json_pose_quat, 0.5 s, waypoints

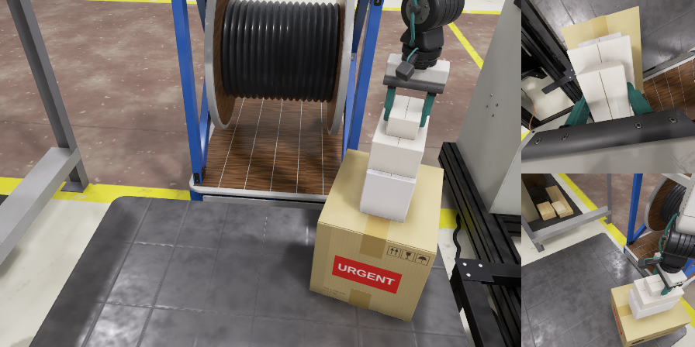R 599 295 608, 0 0 -100, -26 -96 0, 60. Camera 1382 76 1049, -78 -8 -62, -10 99 0
{"arm": {"position": [0.599, 0.295, 0.608], "rotation": [0.001, -0.991, 0.133, 0.002], "gripper": 0.060}}

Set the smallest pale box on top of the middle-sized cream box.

{"arm": {"position": [0.599, 0.295, 0.607], "rotation": [0.000, -0.991, 0.132, 0.002], "gripper": 0.074}}
